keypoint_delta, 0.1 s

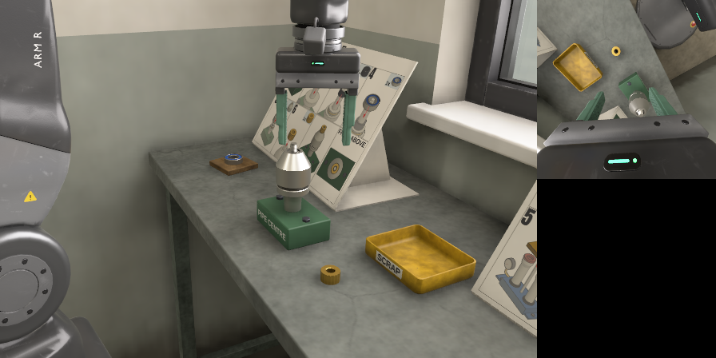R 66 229 698, 0 100 -1, -100 0 5, 80. Base. Camera 425, 0 39 92, 100 0 0

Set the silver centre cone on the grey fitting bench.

R489495534499501501499501501 B500500500
